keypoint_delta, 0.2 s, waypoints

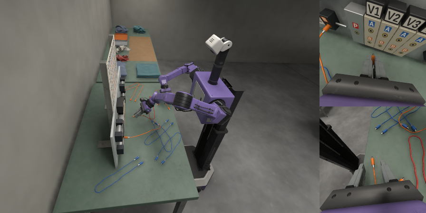R 147 902 1163, 26 67 -70, -94 0 -35, 45. L -108 845 905, -71 67 -23, -30 1 95, 10. Base. Camera 954, 5 64 77, 100 -8 0

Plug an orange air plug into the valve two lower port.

R500500500 L479514491499500522486500539
